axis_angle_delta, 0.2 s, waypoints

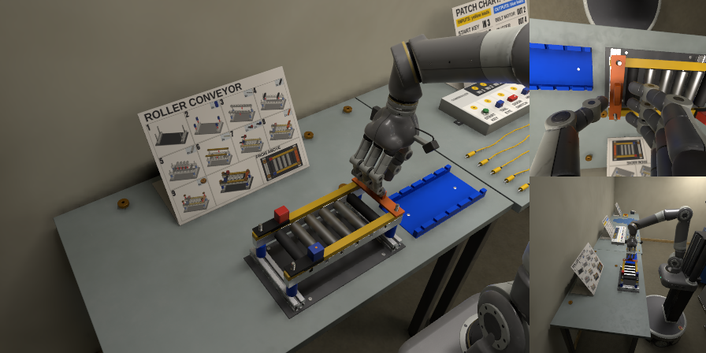R 463 -72 972, -2 9 -100, -4 99 9, 31, tips 0 -28 176, 30 26 178, 0 26 179, -30 26 178. Base. Camera -20 523 1635, 64 -38 -67, -52 -85 -1

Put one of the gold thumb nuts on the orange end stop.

position: 0.5 0.1 1.4; rotation: 0.19 0.94 0.29 0.1; gripper: 3.2; thumb: 0.0 -0.1 0.0; index: 0.0 0.0 0.0; middle: 0.0 0.0 0.0; ring: 0.0 0.0 0.0
base: 0.0 0.0 0.0
